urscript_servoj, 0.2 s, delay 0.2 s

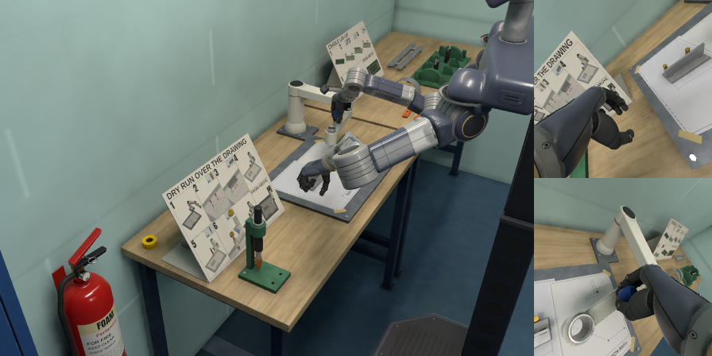R joints 16 41 -42 76 -8 -95 68, 593 -210 190, 0 0 -100, 67 -74 0, 3, tips 15 37 123, 23 57 124, 5 54 124, -10 43 56, -22 42 51. L joints 49 73 -118 101 26 -54 81, 494 170 130, 0 0 -100, -100 1 0, 38, tips 15 -21 124, 24 -73 125, 6 -73 125, -10 -40 66, -21 -39 59. Torso joints 767. Base. Camera -137 1501 1161, 43 -71 -56, -85 -52 0
servoj([0.2730, 0.7228, -0.7358, 1.3317, -0.1423, -1.6659, 1.1907]) # right
rq_move(246) # right
set_thumb([0.015, 0.037, 0.123]) # right
set_index([0.023, 0.057, 0.124]) # right
set_middle([0.005, 0.054, 0.124]) # right
set_ring([-0.010, 0.043, 0.056]) # right
set_little([-0.022, 0.042, 0.051]) # right
servoj([0.8577, 1.2684, -2.0602, 1.7603, 0.4463, -0.9464, 1.4067]) # left
rq_move(155) # left
set_thumb([0.015, -0.021, 0.124]) # left
set_index([0.024, -0.073, 0.125]) # left
set_middle([0.006, -0.073, 0.125]) # left
set_ring([-0.010, -0.040, 0.066]) # left
set_little([-0.021, -0.039, 0.059]) # left
set_torso([0.767])
set_base([0.000, 0.000, 0.0000])

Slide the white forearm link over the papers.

servoj([0.2637, 0.7324, -0.7298, 1.3230, -0.1383, -1.6728, 1.1958]) # right
rq_move(255) # right
set_thumb([0.017, 0.053, 0.117]) # right
set_index([0.022, 0.049, 0.121]) # right
set_middle([0.005, 0.048, 0.121]) # right
servoj([0.8593, 1.2681, -2.0612, 1.7613, 0.4449, -0.9458, 1.4072]) # left
set_ring([-0.010, -0.040, 0.065]) # left
set_base([0.000, 0.000, 0.0001])
